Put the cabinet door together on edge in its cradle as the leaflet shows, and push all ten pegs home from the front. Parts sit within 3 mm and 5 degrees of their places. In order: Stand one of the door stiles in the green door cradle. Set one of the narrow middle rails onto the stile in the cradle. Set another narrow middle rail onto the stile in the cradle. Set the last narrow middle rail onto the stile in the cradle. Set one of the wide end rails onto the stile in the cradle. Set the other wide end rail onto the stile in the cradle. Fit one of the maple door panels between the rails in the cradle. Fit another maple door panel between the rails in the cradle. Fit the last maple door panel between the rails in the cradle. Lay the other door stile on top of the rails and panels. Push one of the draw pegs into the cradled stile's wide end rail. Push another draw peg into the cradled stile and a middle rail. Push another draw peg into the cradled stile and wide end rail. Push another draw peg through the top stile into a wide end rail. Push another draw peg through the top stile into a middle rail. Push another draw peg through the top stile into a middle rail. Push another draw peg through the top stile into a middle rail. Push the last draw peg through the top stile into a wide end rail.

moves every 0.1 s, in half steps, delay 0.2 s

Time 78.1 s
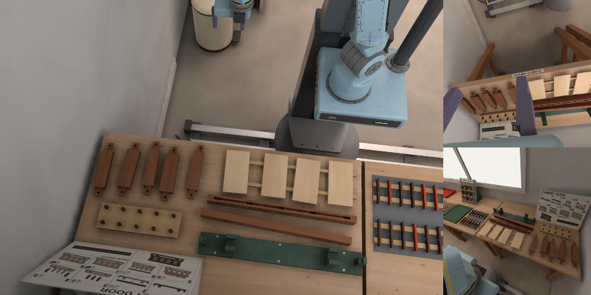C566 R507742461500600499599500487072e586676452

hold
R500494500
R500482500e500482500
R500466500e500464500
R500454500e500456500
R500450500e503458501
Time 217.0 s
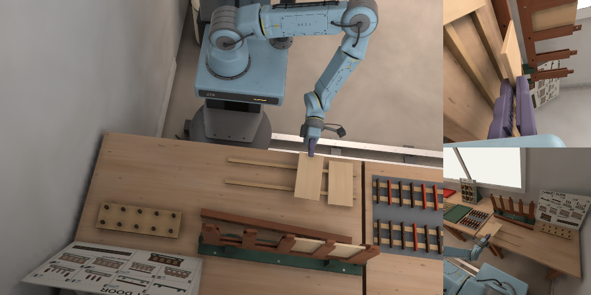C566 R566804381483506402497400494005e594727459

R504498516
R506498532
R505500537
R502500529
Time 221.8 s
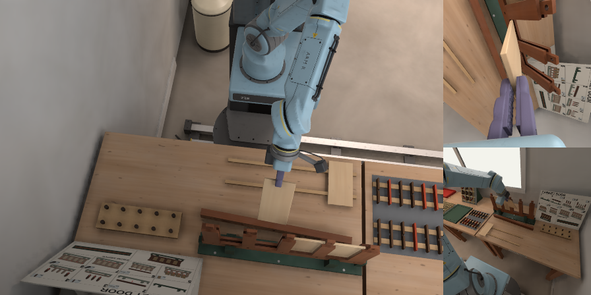C566 R526736334495590457482457411005e554667427

R429434488531494497500
R434438484528494496500
R445450472523496498500
R456464461516496498500
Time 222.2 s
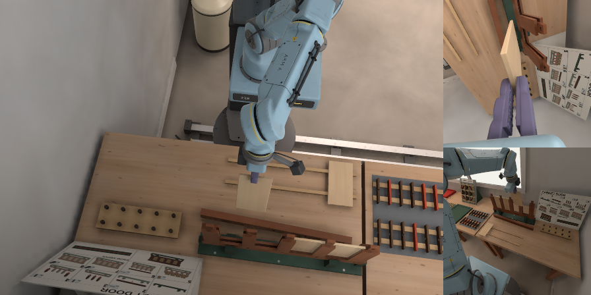C566 R510721331497598479486479403005e543672414

R472482459510498498500
R484496463
R497502475
hold
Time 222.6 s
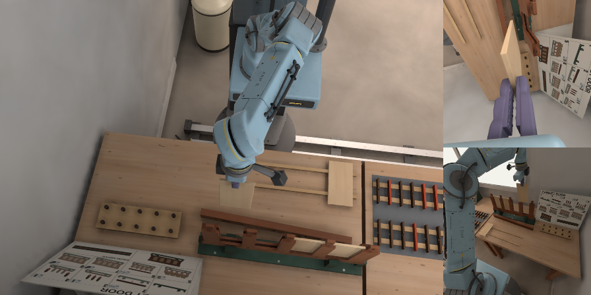C566 R502714324498599490487489401005e533681401

R502500499500498500500
hold
hold
R500500500
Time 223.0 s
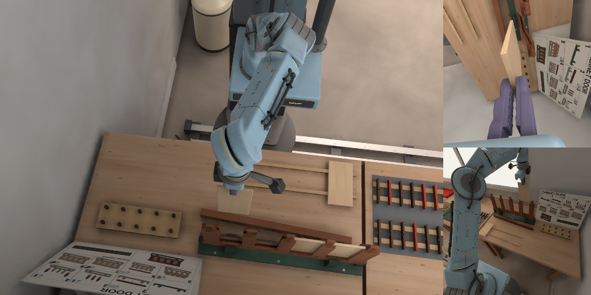C566 R502714322498599489488489401005e532682400

hold
hold
R498498501
hold
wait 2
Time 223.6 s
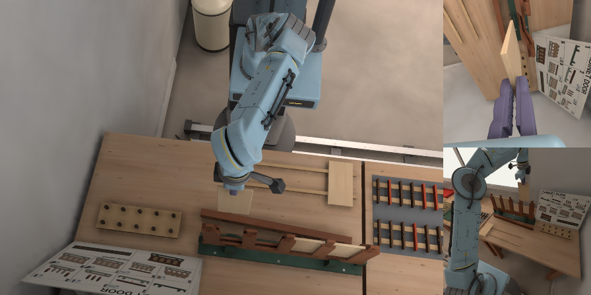C566 R501714322498599490488489401005e532682400

R496502482497500499500
R493506464496502500500
R492510460496502500500
R495512470
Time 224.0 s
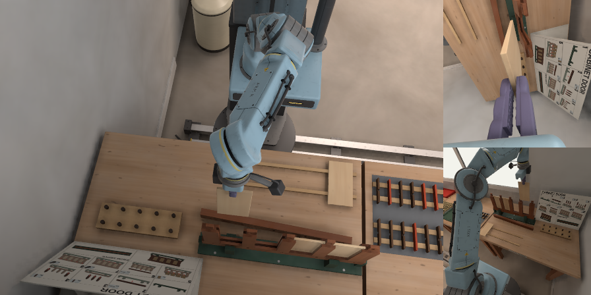C566 R501714318499599488488488402005e529685397

R497512482
R498516490
R499516496
R499514498
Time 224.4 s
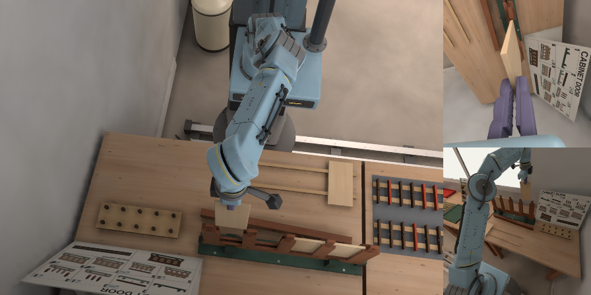C566 R500717313499599487487487402005e527689394

hold
hold
hold
R500500500
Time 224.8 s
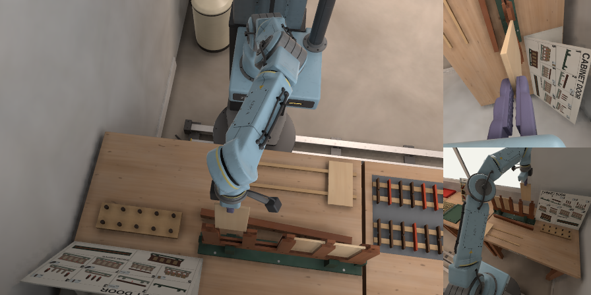C566 R500719313499599487487487402005e528689393

R500502500502500499500
R499512498504500499500
R500522494504500499500
R500524494504498499500
R500520496504498499500
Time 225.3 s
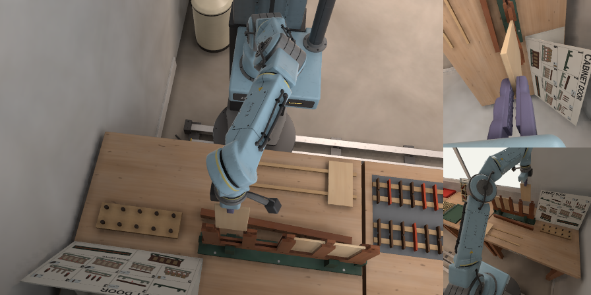C566 R500722312500599489487489401005e527691392

R499516496504500499500
R499514496
R499514496504500500500
R501512497
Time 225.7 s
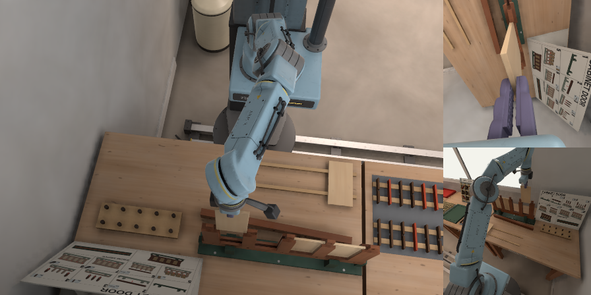C566 R500726311500600491488491401005e527693390

hold
hold
hold
hold
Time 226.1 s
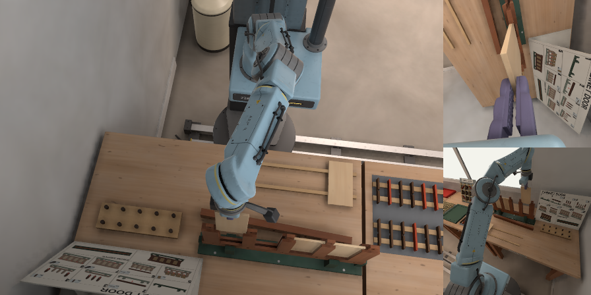C566 R500727311500600493488493401005e526694389

R500520496504500499500
R499542492506500498500
R498564490506500500500
R500572494506500500500
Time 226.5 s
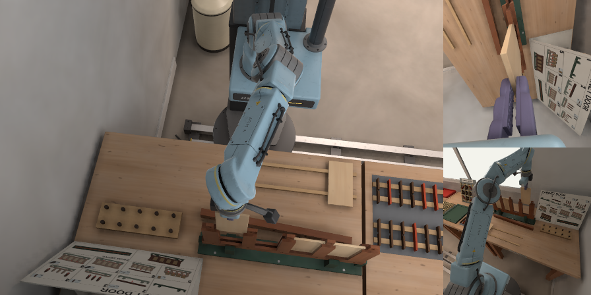C566 R500731310501600495488495401005e526696388

R500578496
R500578496502500499500
R502574499
R502568499
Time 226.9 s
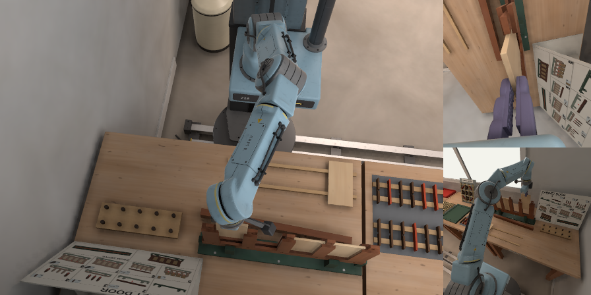C566 R500748309501600498488498401005e530700385

R500554500
R500536500
R500526500
R500520500
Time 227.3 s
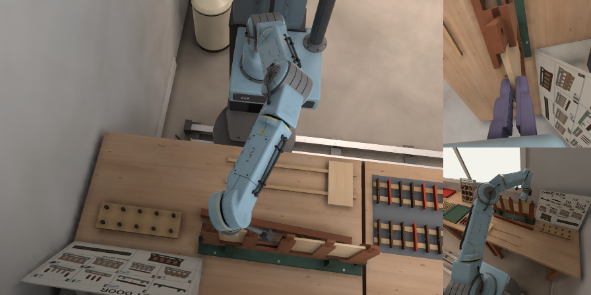C566 R500760309501600498488498401005e533703383

R500512500
hold
R502504499
hold
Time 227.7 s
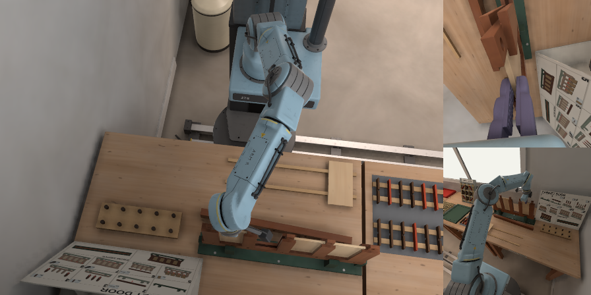C566 R500762309501600498488498401005e533704383

R502504499502500499514
R502504499502500499510
hold
hold
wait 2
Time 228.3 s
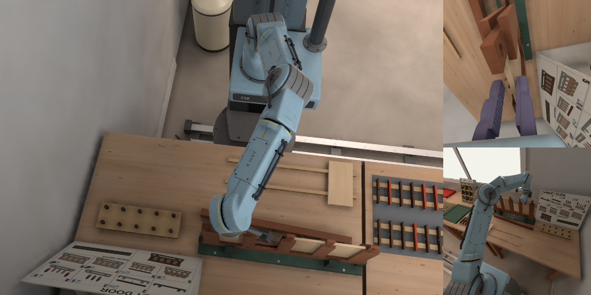C566 R500763308501600499488499401016e533704382

R499498498
R499492496
R499474498
R503452501498500501497
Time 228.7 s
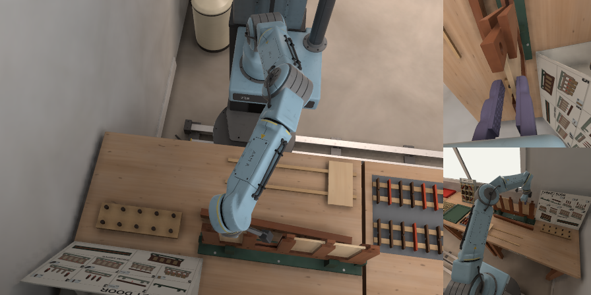C566 R500762308501600499488499401016e533705382

R516436513493500503500
R531438525488502507500
R546462536482504509500
R554490542480502510500
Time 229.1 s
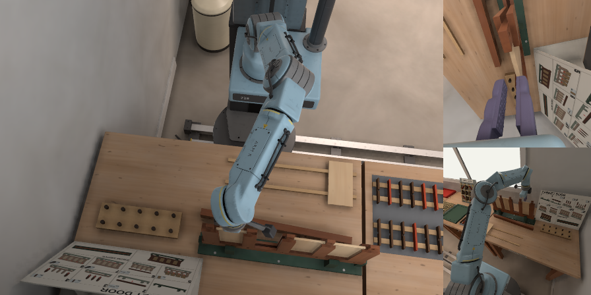C566 R503750311499600494487494401013e537696388

R558506547478502510500e594448569
R562510552474504512500
R568512556471504515500
R574514560471502513500
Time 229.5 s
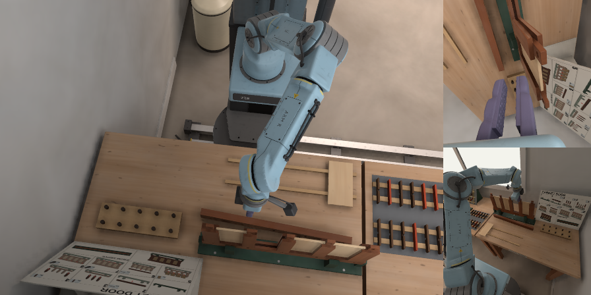C566 R515750321491597477486476404013e556684403

R579518562469502514500
R580522564468502512500
R579524562468502512500
R577528563467502510500
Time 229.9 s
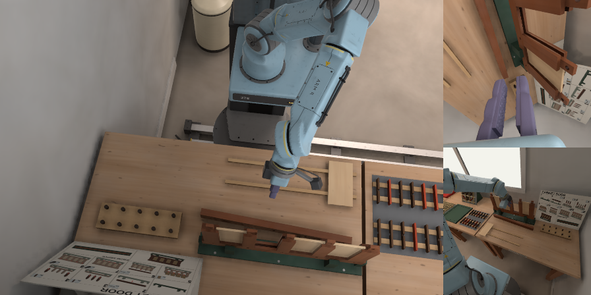C566 R532754334482588456488453412013e572676424

R577532563469502509500
R570534557471500509500
R569538553472498506500
R568540556472498504500e498492524
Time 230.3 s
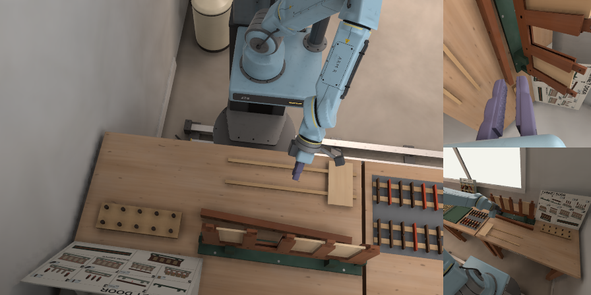C566 R548761348476574437491434426013e578672441

R570544557470498505500e526512518
R574552556470496505500e550530509
R569554553471494502500e570544506
R567558554472492500500e589562509
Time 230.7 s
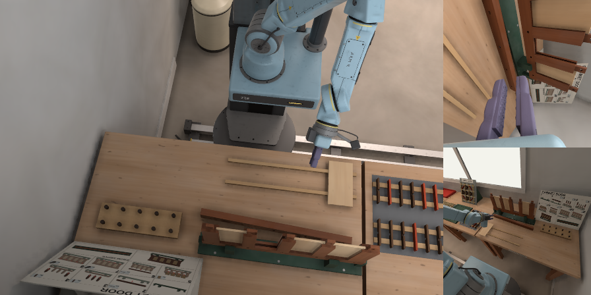C566 R565772362476556421495418444013e582674444

R569562553472492500500
R566562550472492500500
R564564551472492500500
R565564553474492499500
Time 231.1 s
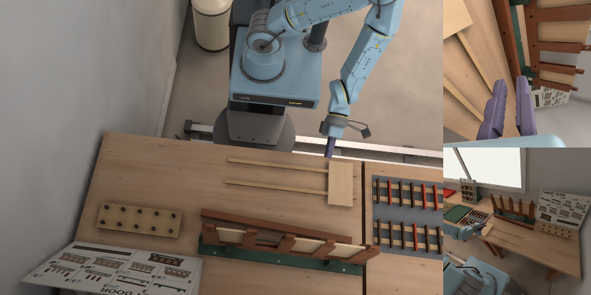C566 R578784372481541411497409459013e603690449

R564564551474492499500e587618572
R557570545476492498500e576624572
R546574536480494499500
R527566522489496500500
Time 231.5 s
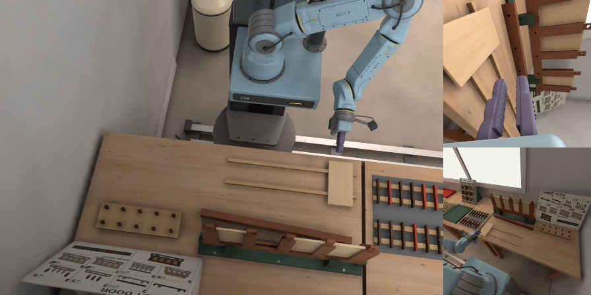C566 R591798384487523404498403477013e621715462

R512548510496498500500
R503528503
hold
R500502500
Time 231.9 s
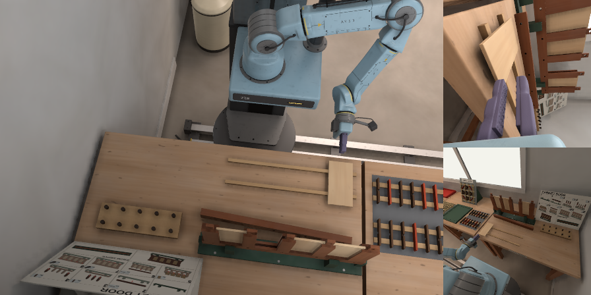C566 R595810387488517402497402483013e627730466

hold
hold
R500510494
R500526483
R499532479
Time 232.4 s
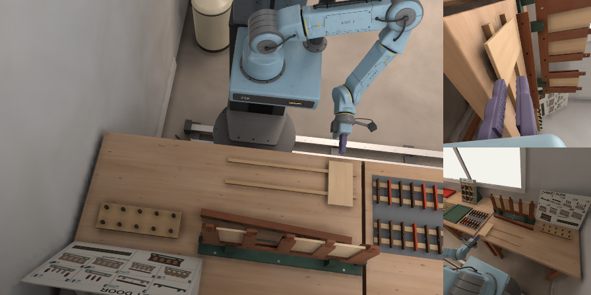C566 R595811387488518402497402483013e627731465

R499526481499500498500
R498516484
R499508485
R499502485498500501500
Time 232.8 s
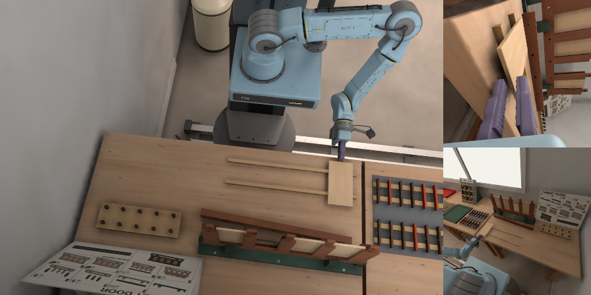C566 R595816382488517402496402483013e628737461

R497500486
R498498488494500502500
R498496494490500502500
R501496497488500502500
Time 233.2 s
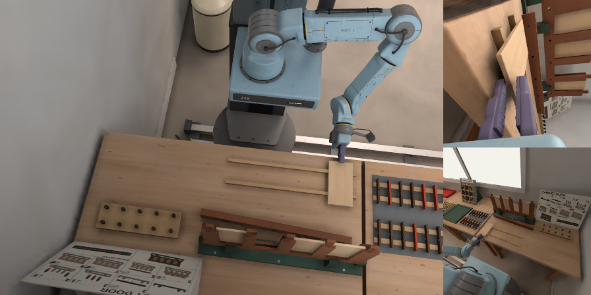C566 R594816380488515402497401485013e628739460

R501496497488500502500
R500498500492500501500
hold
hold
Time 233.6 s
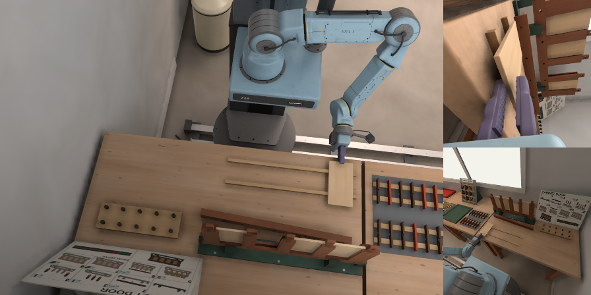C566 R594815379488507401498400493013e629743462

R499500498500500500487
hold
R500500500
hold
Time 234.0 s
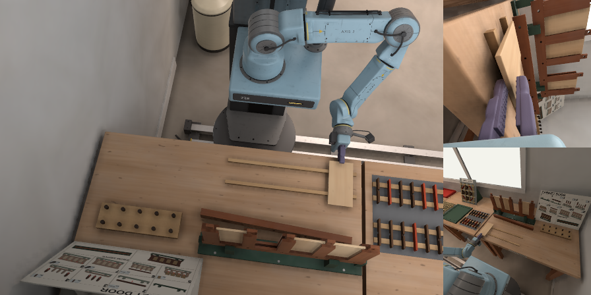C566 R594815379488507401498400493006e629743462

hold
R500490500
R500476500
R500462500
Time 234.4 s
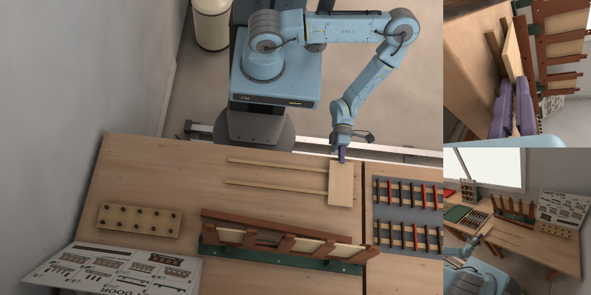C566 R594814379488507401498400493005e629743462

R500456500
R500460500
R500470500
R500484500
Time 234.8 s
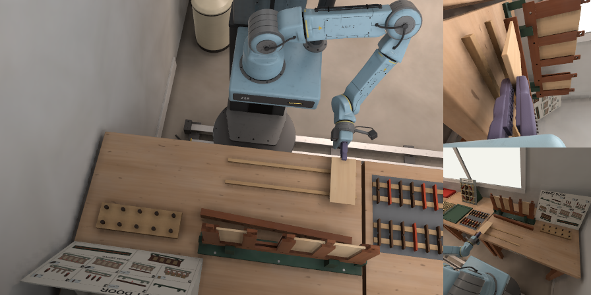C566 R594806379488507401498400493005e628734464

R500494500
hold
hold
R487484483507500497500
R473466467517502494500
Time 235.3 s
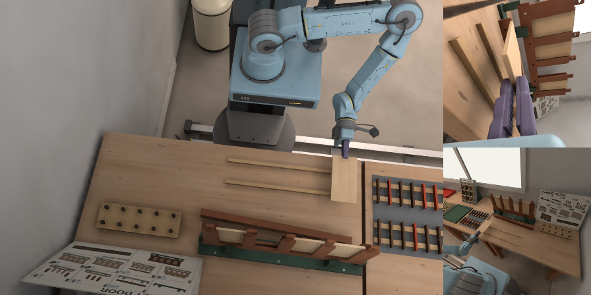C566 R594804379488507401498400493005e627732464

R462454455525502493500
R458448452527502492500
R452438445531502491500
R449434444533502492500
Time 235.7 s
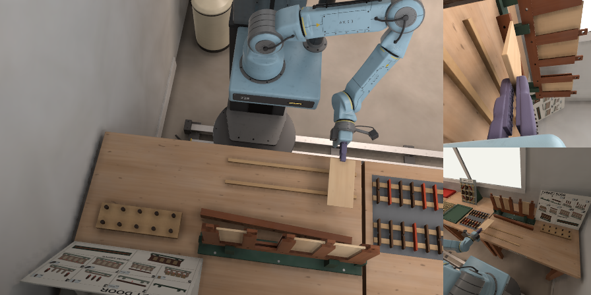C566 R589797372488521403494402479005e619713452

R449432444533502492500
R450432446533502492500
R446430446535502491500e360388467
R447432449533500492500e357404477
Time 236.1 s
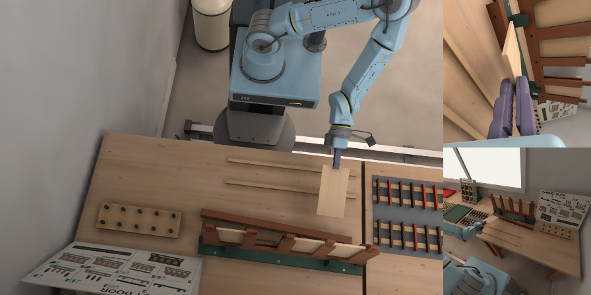C566 R578782359488545411488411457005e595685440

R448430453531500493500e372426490
R452432458531500493500e410450506
R456436463529500493500e458474514
R460440466526498497500e501494515
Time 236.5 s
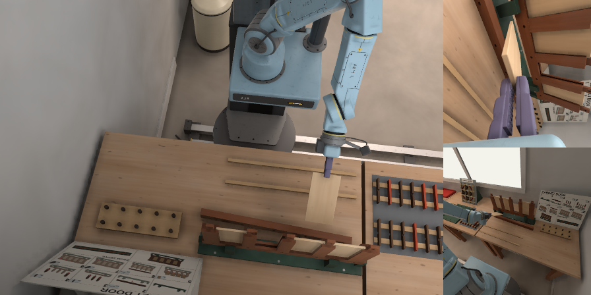C566 R566767349491566425483425436005e569669437

R463442469525498497500e522506509
R457438471525498497500e518510496
R451434471526498497500e500508483
R446428471531496497500
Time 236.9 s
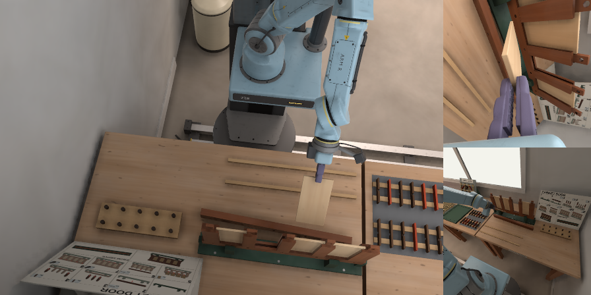C566 R557754341494580440482440422005e570669439

R442424470532496499500
R440420471532496499500
R441422475532496499500
R446428475530496500500
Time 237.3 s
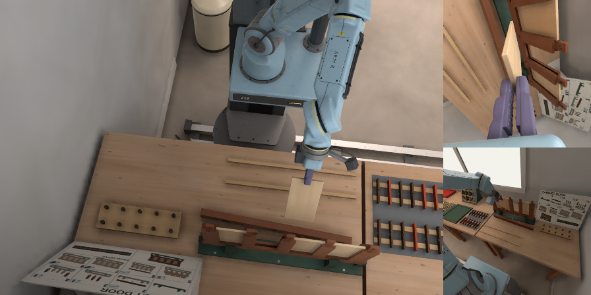C566 R546738335496591459484459410005e564670430

R446428475529496498500
R453438471527496498500
R457450460521496499500
R467464452516498498500
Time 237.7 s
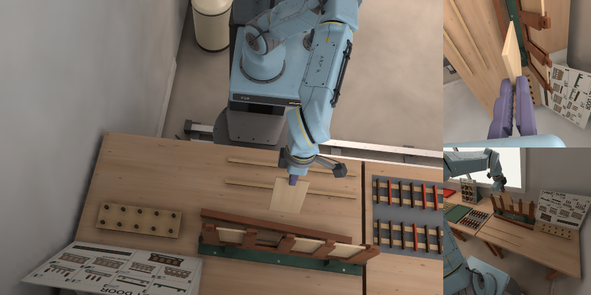C566 R534721329498598480486480403005e555674416

R477478455510498498500
R485494461
R497502475
R501502491
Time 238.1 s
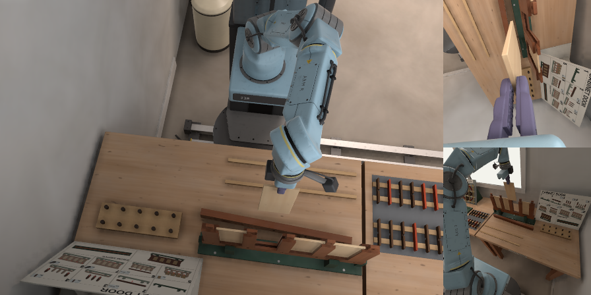C566 R527714320498599490488490401005e545683401

hold
hold
hold
hold
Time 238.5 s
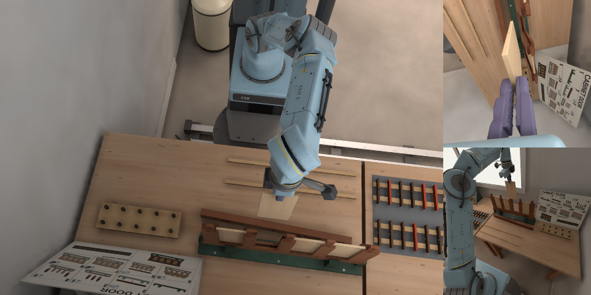C566 R527714318499599490488490401005e544684400

R497500482498500501500
R496502465496502500500
R493508460
R494510468497500499500
R497512480497500499500
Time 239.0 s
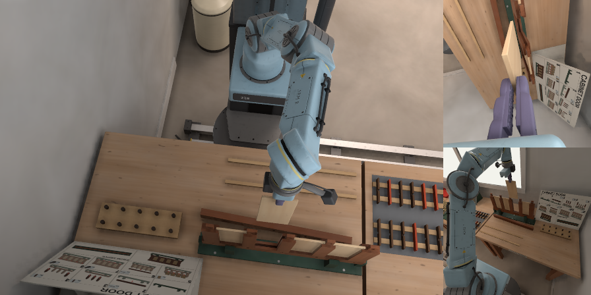C566 R527714314499599488487488402005e541688395

R498516490
R499516498
R499514498
R500508500502500499500
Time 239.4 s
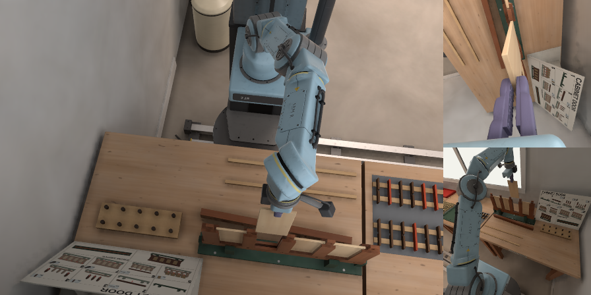C566 R526717310499599487487487402005e540691393

hold
hold
R501510497503500501500
R500522494504500500500
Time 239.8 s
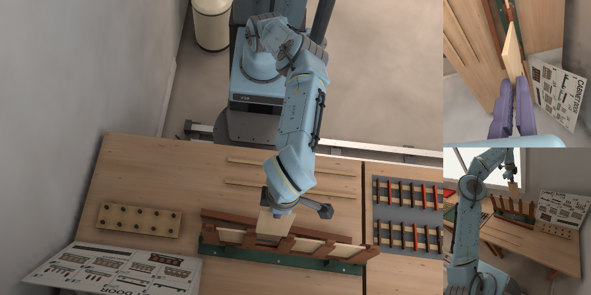C566 R526719310500599488487488402005e540691393

R499526492504500499500
R498518494504500499500
R499514498
R499516496502500499500
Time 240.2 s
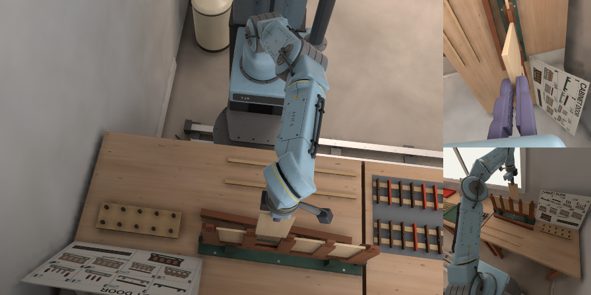C566 R526723309500600490487490401005e540694390

R501512497502500499500
R499510496504500500500
R499508496
hold
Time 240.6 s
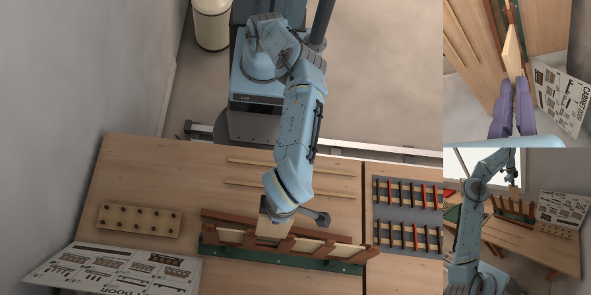C566 R526726308500600492487492401005e539696389

hold
hold
R500520496502500499500
R501542491506500498500
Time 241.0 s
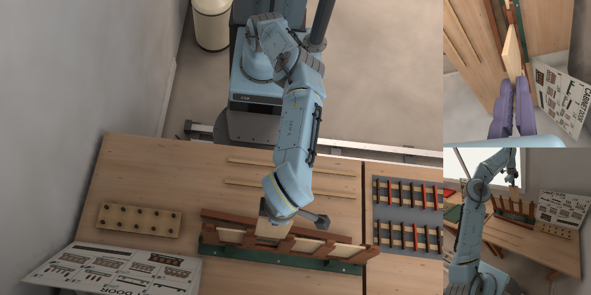C566 R526727308500600493487493401005e539696388

R501562491506500500500
R500572494504500499500
R500576496502500499500
R499576496502500499500
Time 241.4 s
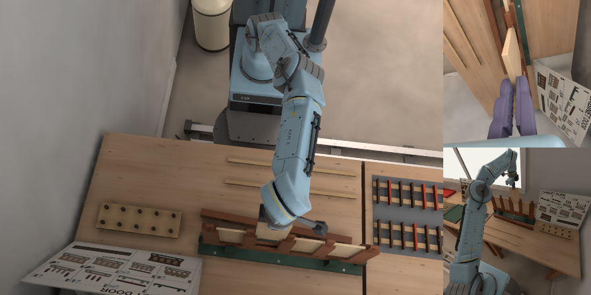C566 R526737306500600497487497401005e541700386

R501576497
R502570499
R502554499
R502536499502500499500
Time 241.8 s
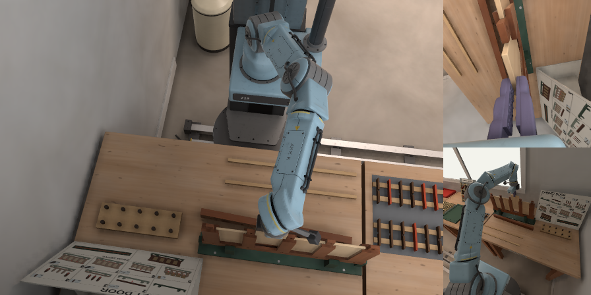C566 R526753305500600498487498401005e546704385

R500524500
R500520500
hold
hold
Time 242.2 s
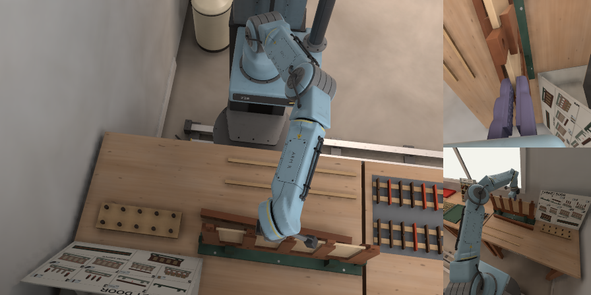C566 R526761305500600499487499401005e547706384

R502506499
hold
R502506499500500500514
R502506499500500500510
R500502500
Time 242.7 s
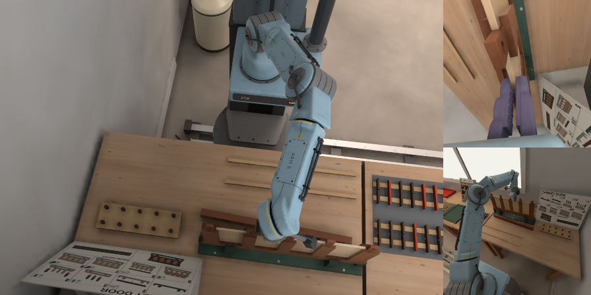C566 R526762305501600499487499401009e548706384

hold
hold
hold
R499496498
R499492496
